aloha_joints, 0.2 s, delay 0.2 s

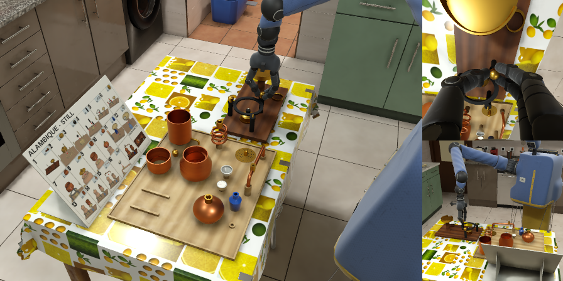R joints 118 40 -127 107 -67 15 -55, 751 -271 116, 0 0 -100, -88 -47 0, 9, tips 0 -16 176, 15 14 178, -15 16 178. Torso joints 580. Base. Camera -27 792 1046, 52 -53 -67, -71 -71 0
[2.064, 0.694, -2.213, 1.870, -1.165, 0.262, -0.956, 0.06, 0.000, -0.016, 0.176, 0.015, 0.014, 0.178, -0.015, 0.016, 0.178, 0.580, 0.000, 0.000, 0.000]

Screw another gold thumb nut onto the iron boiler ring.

[2.060, 0.695, -2.214, 1.871, -1.163, 0.258, -0.955, 0.00, 0.000, -0.008, 0.173, 0.015, 0.010, 0.176, -0.015, 0.006, 0.174, 0.580, 0.000, 0.000, 0.000]
